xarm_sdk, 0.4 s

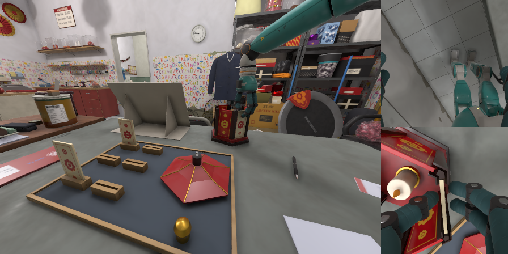R 377 -602 143, -4 2 -100, -92 40 4, 12, tips 0 -15 146, 12 13 147, -12 14 147. L 426 236 332, 0 0 -100, 0 -100 0, 126, tips 0 75 145, 12 -74 147, -12 -74 147. Base. Head -46 20. Camera 168 -67 271, 66 -67 -34, -72 -70 0
right.set_servo_cartesian([376.5, -601.9, 142.7, 177.6, 0.2, -113.5])
right.set_gripper_position(78)
right.move_thumb(0.0, -15.3, 145.8)
right.move_index(11.5, 13.3, 146.6)
right.move_middle(-11.5, 13.6, 146.8)
left.set_servo_cartesian([425.9, 236.3, 332.2, 179.9, 0.0, 0.0])
left.set_gripper_position(850)
left.move_thumb(0.0, 75.1, 145.4)
left.move_index(11.5, -74.1, 146.5)
left.move_middle(-11.5, -74.1, 146.5)
base.move(0.0, 0.0, 0.0)
head.move(-45.8, 19.9)

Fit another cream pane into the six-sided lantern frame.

right.set_servo_cartesian([376.8, -601.6, 143.4, 177.6, 0.3, -113.5])
right.set_gripper_position(172)
right.move_thumb(0.0, -22.2, 145.7)
right.move_index(11.5, 20.5, 146.6)
right.move_middle(-11.5, 20.8, 146.8)
left.set_servo_cartesian([426.1, 236.1, 332.0, 179.9, 0.0, 0.0])
base.move(0.1, 0.0, 0.0)
